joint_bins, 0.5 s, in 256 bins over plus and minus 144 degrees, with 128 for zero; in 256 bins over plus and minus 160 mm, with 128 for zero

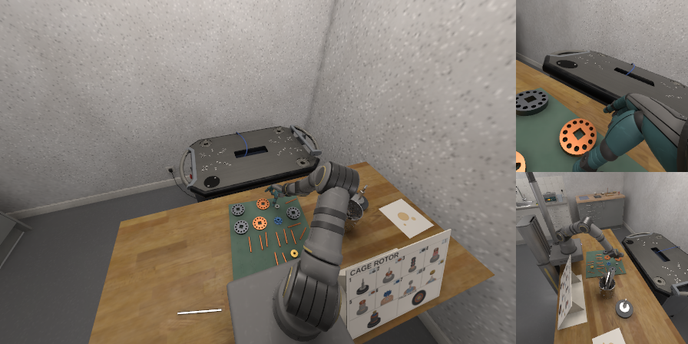R joints 41 56 15 96 73 32 -93, 524 -89 74, -2 48 -88, 100 6 1, 60, tips 13 -10 103, 13 88 104, 5 37 62. Torso joints 592. Base. Camera 17 134 817, 67 -21 -71, -30 -95 0

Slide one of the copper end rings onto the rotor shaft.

128 129 128 127 127 128 128 190 128 128 128 128 128 128 128 128 128 128 128 128 128
